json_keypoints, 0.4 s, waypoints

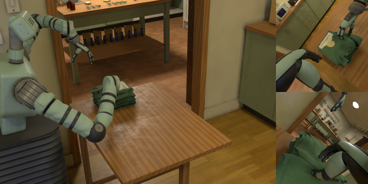R 500 -21 97, 11 32 -94, 31 89 34, 30, tips 13 18 104, 18 60 105, 4 60 105. L 419 162 241, -25 -1 -97, -94 24 24, 81, tips 13 11 103, 18 -89 104, 3 -90 105. Base. Camera -25 -1516 903, 38 81 -45, 90 -44 -5
{"right": {"points": [486.9, -60.2, 209.8, 492.2, -43.4, 88.5, 507.8, 0.7, 105.5], "thumb": [12.8, 18.0, 104.2], "index": [17.8, 60.3, 105.2], "middle": [3.6, 60.3, 104.9]}, "left": {"points": [449.9, 162.7, 357.3, 372.2, 173.8, 253.5, 466.7, 149.8, 228.9], "thumb": [12.5, 11.0, 102.8], "index": [17.7, -89.1, 104.1], "middle": [3.5, -90.1, 105.0]}, "base": [0.0, 0.0, 0.000]}

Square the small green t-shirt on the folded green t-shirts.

{"right": {"points": [485.9, -57.1, 202.0, 491.4, -40.8, 80.6, 506.9, 3.4, 97.5], "thumb": [12.6, 18.2, 104.6], "index": [17.8, 60.8, 105.7], "middle": [3.5, 61.0, 105.5]}, "left": {"points": [449.7, 163.4, 357.2, 372.1, 174.5, 253.4, 466.6, 150.5, 228.8], "thumb": [12.6, 11.1, 102.7], "index": [17.6, -89.5, 103.7], "middle": [3.6, -89.6, 104.7]}}
